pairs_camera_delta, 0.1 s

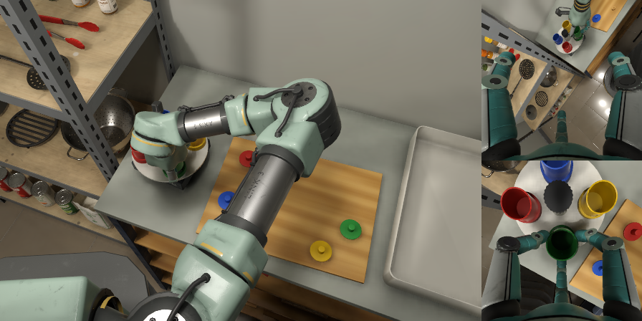R -165 -6 985, -5 18 98, 95 32 -1, 45, tips 0 -30 146, 26 16 146, -27 15 146. L -448 -51 654, 50 -4 86, 64 69 -34, 142, tips 0 82 147, 71 -41 147, -71 -41 147. Base. Camera 1784, -3 -52 -86

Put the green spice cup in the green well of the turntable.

R: position x=-1 y=+4 z=+6 rotation rx=-0.5 ry=+0.1 rz=-0.1 grip=-15 thumb thumb_x=+0 thumb_y=+7 thumb_z=-2 index index_x=-9 index_y=-5 index_z=-3 middle middle_x=+9 middle_y=-4 middle_z=-3 | L: position x=+0 y=+0 z=+0 rotation rx=+0.1 ry=+0.0 rz=+0.0 | base forward=+0 left=+0 turn_left=+0.0
